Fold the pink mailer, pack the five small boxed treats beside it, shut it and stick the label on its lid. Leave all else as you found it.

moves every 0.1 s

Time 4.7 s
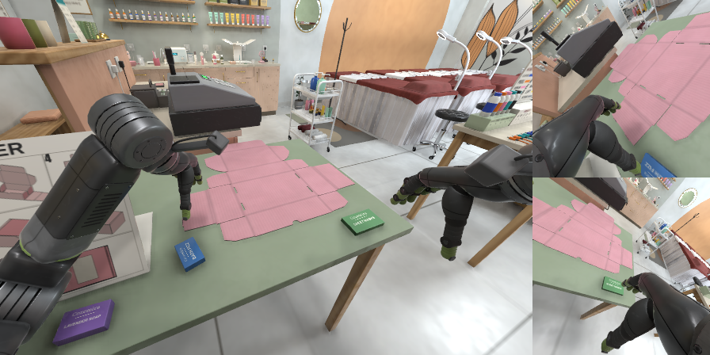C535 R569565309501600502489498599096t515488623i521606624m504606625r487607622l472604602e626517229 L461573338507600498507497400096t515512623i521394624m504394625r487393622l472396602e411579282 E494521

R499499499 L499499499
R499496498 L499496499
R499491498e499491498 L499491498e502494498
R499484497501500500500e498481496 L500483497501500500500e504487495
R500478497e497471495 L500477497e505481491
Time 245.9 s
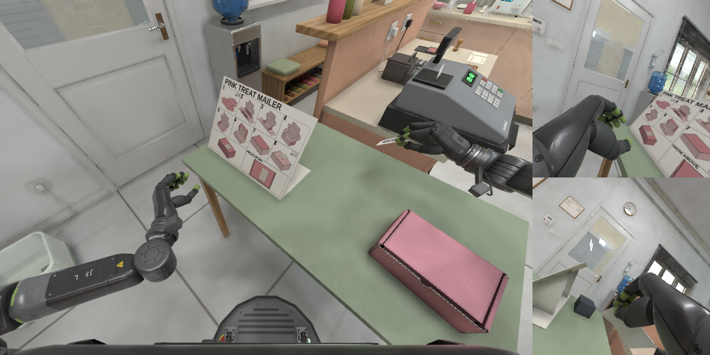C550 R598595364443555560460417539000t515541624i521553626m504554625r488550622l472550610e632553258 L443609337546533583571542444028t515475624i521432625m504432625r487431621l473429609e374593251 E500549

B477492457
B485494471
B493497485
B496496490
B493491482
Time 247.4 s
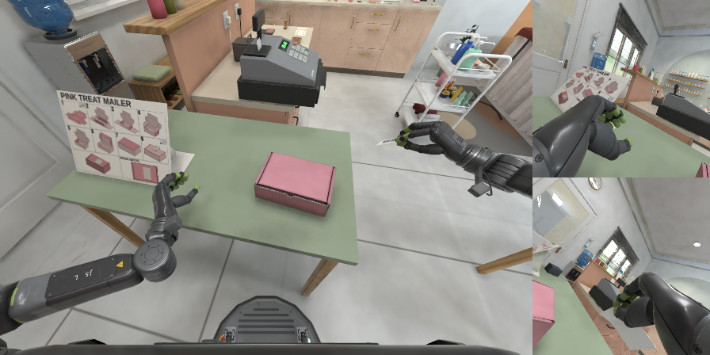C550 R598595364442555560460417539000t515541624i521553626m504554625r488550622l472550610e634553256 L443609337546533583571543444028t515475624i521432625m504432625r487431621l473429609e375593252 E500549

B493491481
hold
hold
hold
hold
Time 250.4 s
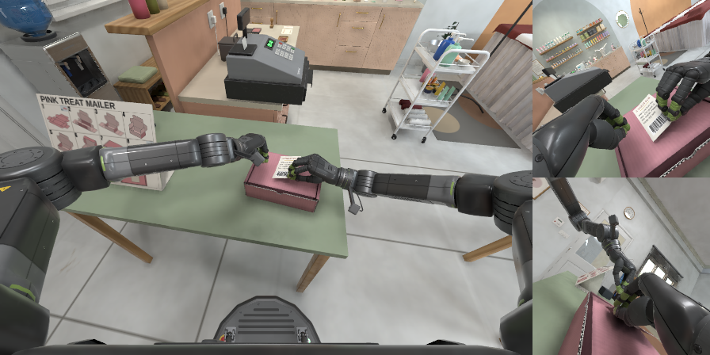C551 R519625355421555526447417516000t515541625i521553626m504554625r488550621l472550610e609570292 L500614364531594511454525415000t514453622i523450625m504451624r488450622l472447609e402565303 E500549

L530499513495514513500
R500499499 L529499513495514513500i496517492e545471521
Rt501506498r500500499 L527499514495513513500t504476487i496517492e548475518
L526499514495513513500
L525500512495513512500
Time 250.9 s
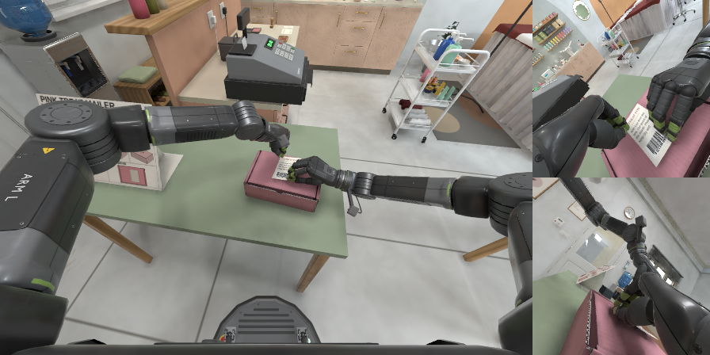C551 R519626355421556527447417516000t515541625i521553626m504554625r488551621l472550610e609571292 L514615371509599496431504427000t514453622i522448626m504451624r488450622l472447609e425552313 E500549

Rr500501500 L517499507497509507500
hold
hold
hold
hold
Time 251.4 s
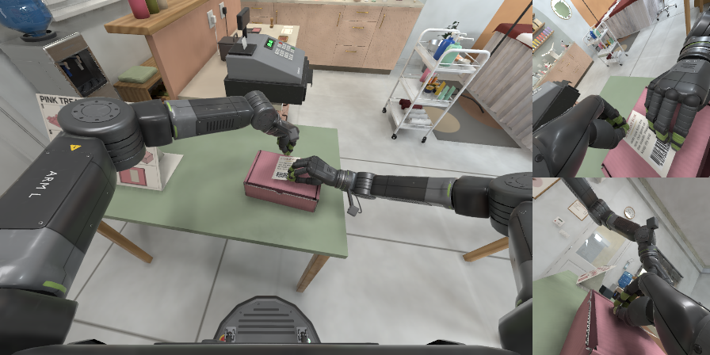C551 R519626355421556527447417516000t515541625i521553626m504554625r487553621l472550610e609571292 L518616372503600493426497433000t514453622i521448626m504451624r488450622l472447609e433553315 E500549

hold
R500499498 L499499499
L498499498
hold
hold
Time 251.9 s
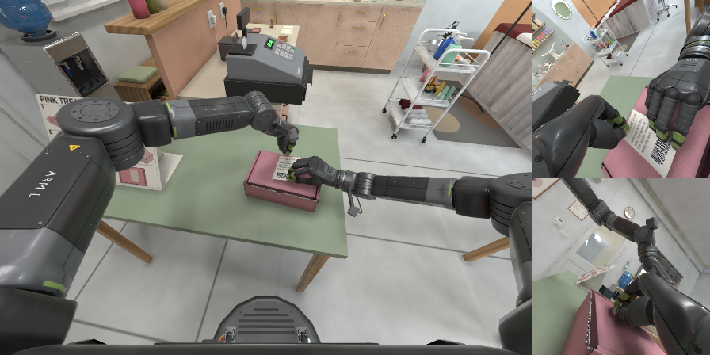C551 R519626354421556527447417516000t515541625i521553626m504554625r487553621l472550610e609571291 L518616372503600493426497433000t514453622i521448626m504451624r488450622l472447609e432553314 E500549

hold
hold
L499508500
L499516500
L499519500
L500515500e505507500
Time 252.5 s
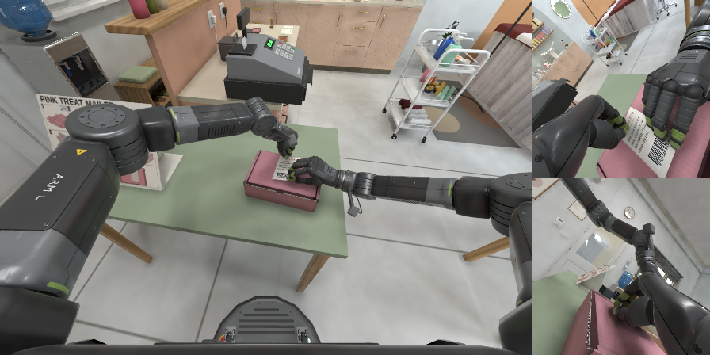C551 R519626354421556527447417516000t515541625i521553626m504554625r487553621l472550610e609571291 L518621373503600493426497433000t514453622i521448626m504451624r488450622l472447609e433556314 E500549

L500511500
L499509499
L499506499
hold
hold
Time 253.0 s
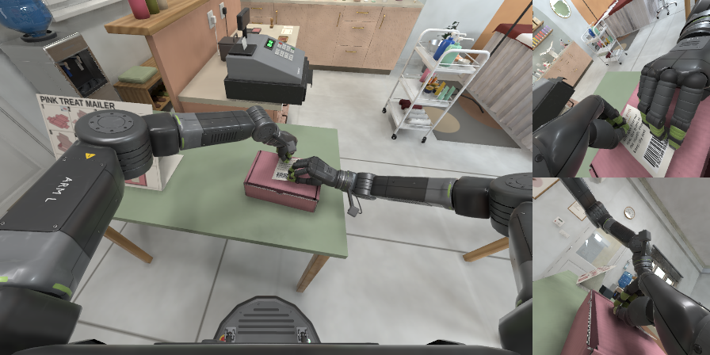C551 R519626354421556527447417516000t515541625i521553626m504554625r487553621l472550610e609571292 L518626373503600493426497433000t514453622i521448626m504451624r488450622l472447609e435558314 E500549

hold
Rt501505498m501499499
L499500499
L499502499
L499502499
